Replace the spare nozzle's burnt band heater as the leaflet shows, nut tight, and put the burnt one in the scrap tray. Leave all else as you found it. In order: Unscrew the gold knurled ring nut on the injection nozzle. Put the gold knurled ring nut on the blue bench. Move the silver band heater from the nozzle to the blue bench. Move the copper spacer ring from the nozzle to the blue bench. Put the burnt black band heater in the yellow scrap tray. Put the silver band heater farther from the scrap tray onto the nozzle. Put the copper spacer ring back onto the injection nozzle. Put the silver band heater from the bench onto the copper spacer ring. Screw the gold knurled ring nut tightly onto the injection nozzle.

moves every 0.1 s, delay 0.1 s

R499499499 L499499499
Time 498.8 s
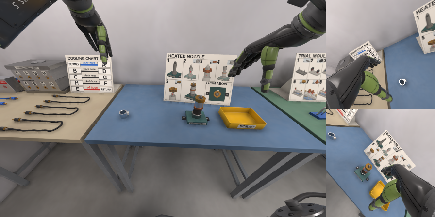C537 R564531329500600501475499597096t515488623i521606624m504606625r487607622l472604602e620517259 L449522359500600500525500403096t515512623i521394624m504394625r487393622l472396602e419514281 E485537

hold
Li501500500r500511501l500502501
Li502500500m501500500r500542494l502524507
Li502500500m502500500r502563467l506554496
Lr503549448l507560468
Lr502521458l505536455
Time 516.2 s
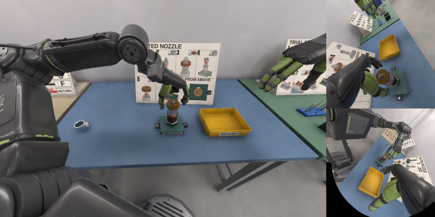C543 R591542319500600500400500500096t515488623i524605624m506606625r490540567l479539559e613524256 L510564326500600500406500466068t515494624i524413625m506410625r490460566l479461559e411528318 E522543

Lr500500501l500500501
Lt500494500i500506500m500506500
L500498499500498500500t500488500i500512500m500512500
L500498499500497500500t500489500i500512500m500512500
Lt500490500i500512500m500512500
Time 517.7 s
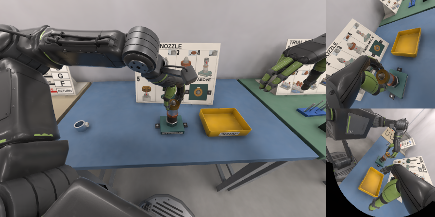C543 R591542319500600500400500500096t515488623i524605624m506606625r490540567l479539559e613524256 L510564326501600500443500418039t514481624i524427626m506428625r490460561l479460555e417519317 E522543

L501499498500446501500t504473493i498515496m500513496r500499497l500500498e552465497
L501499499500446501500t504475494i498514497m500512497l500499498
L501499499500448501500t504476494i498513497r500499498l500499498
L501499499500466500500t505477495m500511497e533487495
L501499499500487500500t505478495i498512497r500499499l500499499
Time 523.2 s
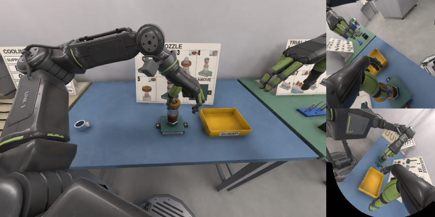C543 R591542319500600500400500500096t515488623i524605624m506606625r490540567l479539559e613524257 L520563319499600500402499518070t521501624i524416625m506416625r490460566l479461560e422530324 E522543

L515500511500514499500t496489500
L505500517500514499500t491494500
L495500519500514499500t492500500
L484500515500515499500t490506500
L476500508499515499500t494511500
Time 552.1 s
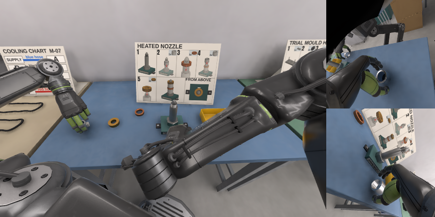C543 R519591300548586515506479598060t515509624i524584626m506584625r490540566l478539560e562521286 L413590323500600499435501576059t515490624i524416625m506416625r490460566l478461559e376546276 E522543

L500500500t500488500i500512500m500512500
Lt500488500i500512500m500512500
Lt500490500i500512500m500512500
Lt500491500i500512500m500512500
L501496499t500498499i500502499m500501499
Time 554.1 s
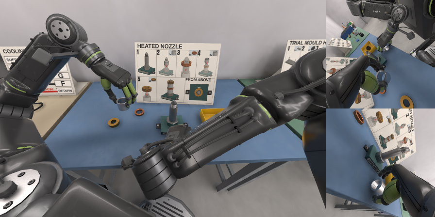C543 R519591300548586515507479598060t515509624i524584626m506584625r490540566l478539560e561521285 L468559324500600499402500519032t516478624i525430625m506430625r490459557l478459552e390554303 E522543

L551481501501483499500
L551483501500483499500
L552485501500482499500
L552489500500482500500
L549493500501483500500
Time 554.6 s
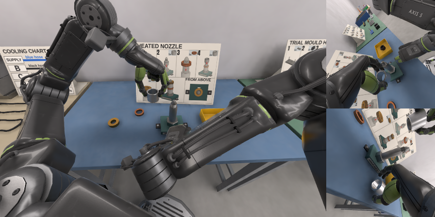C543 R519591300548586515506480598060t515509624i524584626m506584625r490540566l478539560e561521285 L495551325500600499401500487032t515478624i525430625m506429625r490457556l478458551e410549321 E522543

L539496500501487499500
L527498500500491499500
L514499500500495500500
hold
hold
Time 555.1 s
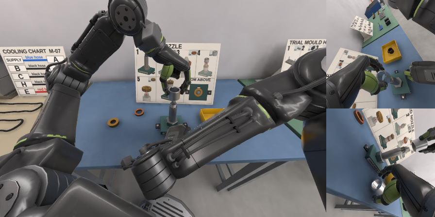C543 R519591300548586515506480598060t515509624i524584626m506584625r490540566l478539560e561521285 L511550326500600499405500470032t515478624i525430625m506429625r490457556l478458551e425543328 E522543

hold
hold
hold
R502499499t500512500i500489500m500488500 L500500499
R502499498 L500501499
Rt500511500i500488500m500488500 L501504498
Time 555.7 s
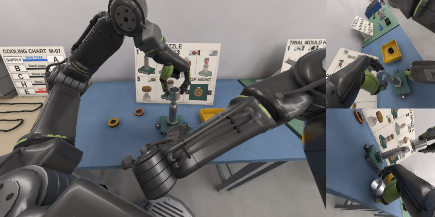C543 R519591300548586515506480598048t515515624i524578626m506578626r490540566l478539560e561521285 L510550326500600500405500470032t515478624i525430625m506429625r490457556l478458551e425544328 E522543

Rt500498500i500487500m500488500 L501506498
Rt500501499i500497499m500498499 L501508498
R501498499t501513498i499497499m500497498r500500498l501500498 L501509498t503478494e493503498
R501492499500499504500t502525495i499497498m500496497r500500497 L501511498
R501486499499498508500t502524494i499493498m499492497l501500497 L501511499
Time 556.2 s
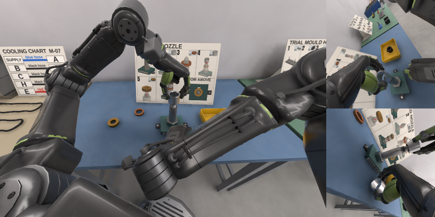C543 R519590300548587515506480598036t515520624i524571625m507571625r490540565l479539559e561521285 L511555325500600500405500470032t516478624i525430625m506430625r490457556l478458551e424545328 E522543

R502487499499496512500t502523494i499487497m499487496r500500497 L501513499
R503492499498496516500t501521495r500500497l501501497e535497491 L501514498
R502495499498496518500r500500497e539501490 L501514498
R502496499498495518500r500500497l500500498e539508489 L500516499
R502496498498495518500r500501497l500500498 L500521499
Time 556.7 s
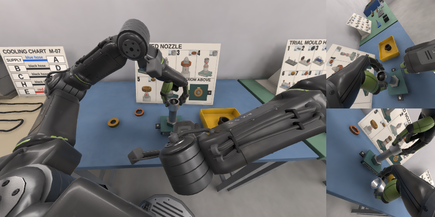C543 R519586300522596515504484599035t515521624i524571625m506571625r490540560l479540554e577520281 L511563325500600500405500470032t517478624i525430625m506430625r490457556l478458551e421549327 E522543

R502496499498496518500 L500526498
R502497499498497518500 L500529498
R502497499497497518500r500501498l500501498 L500527498
R502498499497497518500 L500520498
R502500499498497518500 L500512498
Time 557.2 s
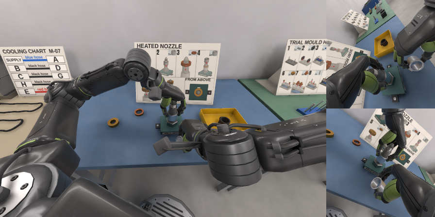C543 R518585300488599511502489599035t514521624i524571625m506571625r490541557l478541552e598530274 L511577325500600500405500470032t517478624i525430625m506430625r490457556l478458551e417557325 E522543

R502502499497497518500r500502499l500501499 L500505498
R502503499497497518500
R501503500497497518500e528528476 Lt501478494i497512497
R501504500497497519500
R502504500497498518500
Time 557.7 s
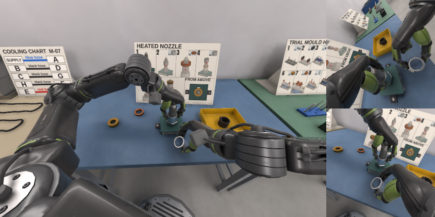C543 R518586300456589504498495600035t514521624i524571625m506571625r490543556l478542550e614545263 L510579325500600500405500469032t516478624i524430625m506430625r490457556l478458551e416558325 E522543

R502504500497498518500
R501504500497498518500
R501505500497499517500
R500508499498500511500
R500510499499500505500
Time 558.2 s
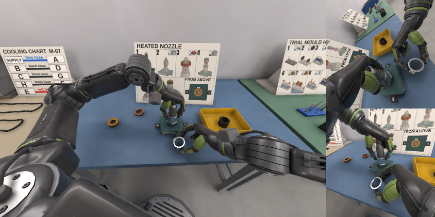C543 R518589300430571498496499600034t514521624i524571625m506571625r490543556l478542550e623559250 L510579326500600500405500470032t516478624i524430625m506430625r490457556l478458551e416558325 E522543

R500507499t503523494e500502498
Re500497500
hold
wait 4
R499498499
Lt500478494
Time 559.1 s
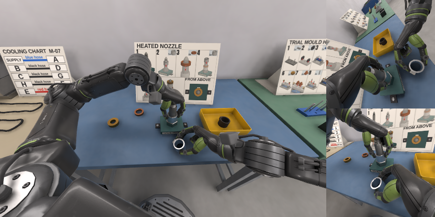C543 R517591300428570497496500600034t515521624i524571625m506571625r490543556l478542550e624562248 L510579326500600500405500470032t516478624i524430625m506430625r490457556l478458551e416558325 E522543

hold
hold
Rt501512498i499494499m500494498 L500500499t500489498i499506499m500506498
Rt500501500i500499500m500499500 L500499499t501500500i500500501m500501500
R500498499t500498500i500502500m500502500 Lt500502500i500498500m500498500
R501497499t500496500i500504500m500504500 L500497499t500504500i500496500m500496500
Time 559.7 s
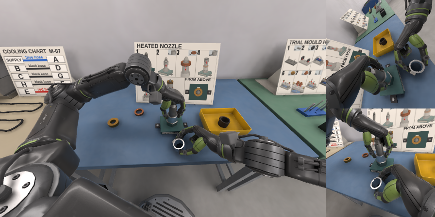C543 R517591300428570497496500600037t514520624i524571626m506572626r490543556l478542550e624562248 L511579326500600500405500469035t516479624i524429626m506429626r490457556l478458551e416558325 E522543

R505489499t500491500i500511500m500511500r500499502l500499501 L500485499t500509500i500490500m500489500r500501502l500501501
R510481499500500499500t501490500i500512500m500511500r500496504l501498505 L500471499t500513500i500486500m500485500r500503503l501502505
R508481500500498493500t501493500i500508500r500499505l500499504 L500462499t499509500m500490500r500501505l500501503
R503485500501497486500r500499503l501498504 L500458499r500501503l501501505
R498490499501496482500r499501504l501499504 L499457500i500499500r500500502l501501504
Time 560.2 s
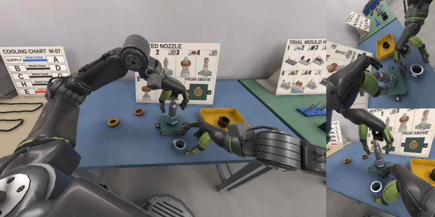C543 R520584301433574496494500600059t515509624i524584626m506584625r490541560l478540555e625555247 L510566326500600500405500470062t515492624i524415626m506414626r490459560l478460555e419553327 E522543

R495492499501496481500l501499504 L497461500r500500502l501501504
R494493499502496482500r500501503 L490473504500501500500r500500502l500500502
R495494499503496482500t500501500r500500502 L481486509500503500500r500500502
R495496499503496481500l500500501 L468499516500506500500r500500502l500500501e473507488
R494497499502496481500r500499501 L459509520500508500500r500500502e464511482
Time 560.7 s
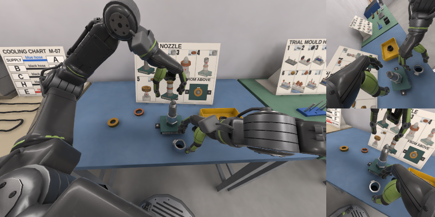C543 R519582300462593495487500599060t515509624i524584626m506584625r490541565l479539559e617540259 L505552329500600500404500473063t515492624i524414626m506414626r490459563l478461559e420546327 E522543

R494498499503496482500r500499501 L458520521500508500500r500500502
R494498499503496482500e473472517 L463530518500508500500
R496498499503496483500e473474514 L468537516500508500500
R496499498503493485500e478481511 L471540515501509500500
R498500498503478492500e501500499 L472539514501509501500
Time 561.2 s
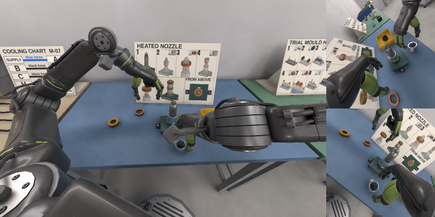C543 R518581300495600498479500598060t515510624i524584626m506584625r490540566l479539560e603525268 L485567339501600499401501488063t515492624i524414626m506414626r490459565l479461560e402555315 E522543

R500499498501461498500 L473536513500508501500
R502499499500455501500 L479528510500506500500
R501498499500456501500 L484518508500504500500
R500498499500458501500 L488510505
R499498500500458501500e505538507
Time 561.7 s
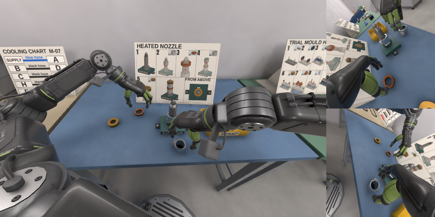C543 R517581300501600499421501561060t515510624i524584626m506584625r490540566l479539560e609532265 L472583346501600499400501500063t515492624i524414626m506414626r490459565l479461560e392559306 E522543

R500499500500457501500e497551515
R501500499500453501500
R501499499500450501500
R500498499501449501500 L500499499501501500500
R500499499501454501500
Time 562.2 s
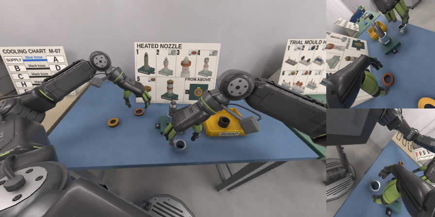C543 R517581300500600500402500480060t515510624i524584626m506584625r490540566l479539560e605552273 L472584346500600499400500500063t515492624i524414626m506414626r490459565l479461560e392559305 E522543

R500499499500472500500 L501499498500500500500
R501499499500490500500
hold
L501498499
hold
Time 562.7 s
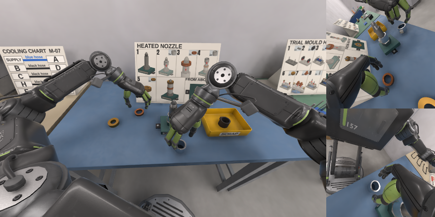C543 R518581300499600500415499448060t515510624i524584626m506584625r490540566l479539560e597555279 L472584346500600500400500500063t515492624i524414626m506414626r490459565l479461560e392559306 E522543

R500500499
hold
L500499499
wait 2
R500500498500499500500 L500500498
R497509497500495500500 L500511498
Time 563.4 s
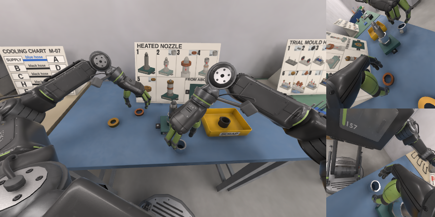C543 R518582300500600500415500448060t515510624i524584626m506584625r490540566l479539560e597555279 L472584346500600500400500500063t515492624i524414626m506414626r490459565l479461560e392559305 E522543

R494518497500491500500 L499522498
R496520498500493500500e493507504 L499523499
R499516498e499506500 L500516499
R501508498 L501508499
hold
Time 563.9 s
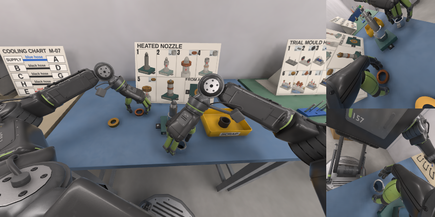C543 R516590299500600500420500440060t515510624i524584626m506584625r490540566l479539560e595559280 L471594346500600499400500500063t515492624i524414626m506414626r490459565l479461560e390561303 E522543

R501500499
hold
hold
Lm501500500
Rt500512500i500489500m500488500 Lt500488500i500511500m500512500
R501499500 L501498498
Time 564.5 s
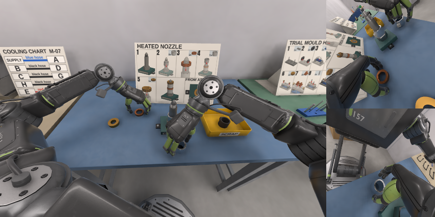C543 R516591300500600500420500440059t515510624i524584626m506584626r490540566l479539560e595560280 L471594346501600500400501500062t515492624i524415626m506414625r490459565l479461560e390561303 E522543

R501500500t500511500i500488500m500488500 L501498498t500489500i500511500m500512500
Rt500498500i500487500m500487500 Lt500490500i500513500m500512500
Rt500500499i500499499m500499499 Lt500502500i500508500m500501500
Rt501511498i499498499m500499498r500500498l500501498 Lt501492498i499503498m500503498l500500499
R501492499t502523495i499497498m500498497r500500497l501500497 L501492499t502481496i499505498m500505497r500500497l501500497
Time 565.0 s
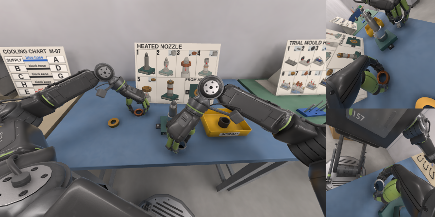C543 R516591300500600500420500440037t515518624i524570626m506569625r490540566l479539560e595560280 L471594346501600500400501500041t514484625i524429626m506427626r490459565l479461560e390561303 E522543

R501478499t502523495i499492498m500493497r500500497l501500497 L501479499t502478495i499506498m500508497
R506469501501502500500t501519495i499489497m500491497r500500497l501501497 L505466496t502481496i499508498r500500497l501500497
R514469506500505500500t501520495i498486497m500487497r500500497l501501497 L513458492t502480496i499512498m500511497r500500497l500500498
R525472512500509500500r500500497 L521456489t502478495i498513497m499513496l500500498
R535476518500514500500r500501497l500500498 L527459486t501477495r500500497l500499498
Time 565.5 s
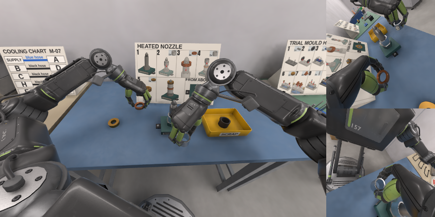C543 R520579302500600500417500445033t515523624i524571625m506570625r490540561l479540555e597555280 L475579344501600500400501500038t515481624i524427625m507427625r490459561l479461555e393560307 E522543

R542479521500517500500e522486483 L530461484m500512497l501499498
R543480522500517500500t502522494i499488497m499489496r500501498l500500498e520487483 L531462483m500511497r500499497l500499498
R542480522500517499500e516488485 L532463482e529485521
R542480523500517499500e513489487 L534467480
R542478523501517500500r500501498l500501499e512487487 L538474479t502476494r499499498l500499498
